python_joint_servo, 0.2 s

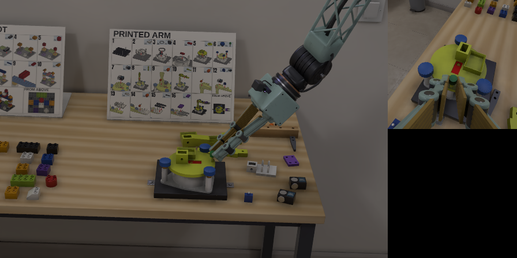R joints 42 37 120 97 37 34, 743 -373 909, 68 18 -71, 26 -96 0, 14. Torso joints 42. Base. Camera 836 1162 1813, -1 -88 -48, -100 -1 4
arm.servo_j([0.733, 0.640, 2.097, 1.691, 0.638, 0.588])
arm.gripper.move(0.014)
torso.move(0.042)
base.move(0.000, 0.000, 0.000)

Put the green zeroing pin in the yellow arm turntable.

arm.servo_j([0.733, 0.656, 2.101, 1.720, 0.640, 0.553])
arm.gripper.move(0.000)
